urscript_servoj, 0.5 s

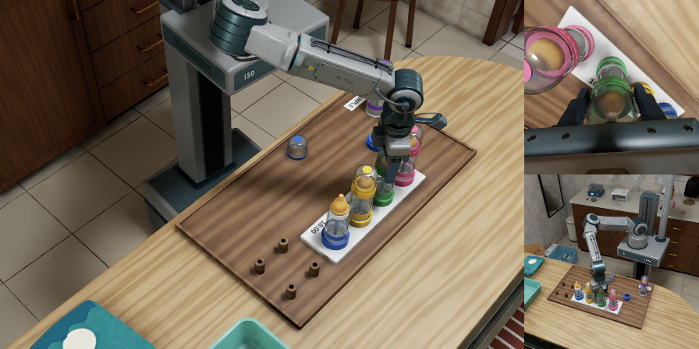R joints -134 -70 -107 95 -71 72 -10, 609 -32 134, 0 0 -100, 79 -61 0, 62. Torso joints 585. Base. Camera 1181 -906 1260, -49 43 -76, 65 76 1
servoj([-2.3437, -1.2240, -1.8749, 1.6533, -1.2347, 1.2608, -0.1667])
rq_move(112)
set_torso([0.585])
set_base([0.000, 0.000, 0.0000])

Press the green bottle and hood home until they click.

servoj([-2.3526, -1.2297, -1.9124, 1.6570, -1.2416, 1.2226, -0.1644])
set_torso([0.584])
